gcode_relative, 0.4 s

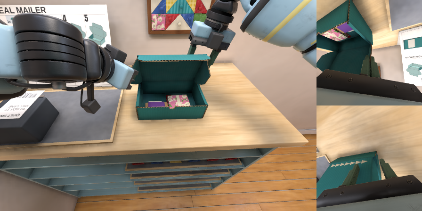R 617 -157 973, 1 19 -98, -2 -98 -19, 60. L 557 59 987, 74 -32 -60, 54 82 22, 2. Base. Head -3 46. Camera 232 -4 1184, 70 -4 -72, -5 -100 0

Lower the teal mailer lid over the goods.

T1 G91 G1 X-31.6 Y-55.9 Z-1.0 A10.1 B-0.3 C0.0 S60.2
T2 G91 G1 X0.0 Y0.0 Z0.0 A0.0 B0.0 C0.0 S0.3
